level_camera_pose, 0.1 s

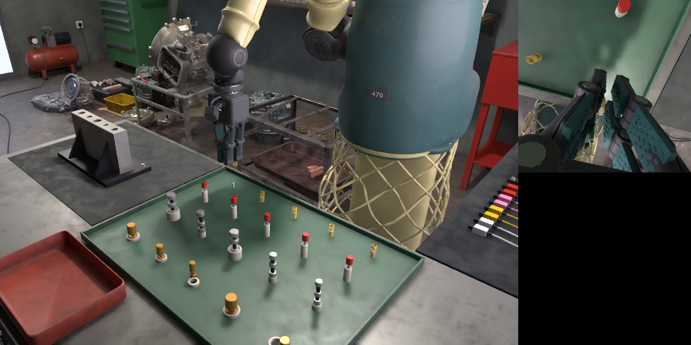R -67 430 890, 0 100 0, -74 0 68, 10. Camera 522, 0 48 88, 100 0 0
R483608472500600500426500568010

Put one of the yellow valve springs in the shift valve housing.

R482608473500600500426500568007
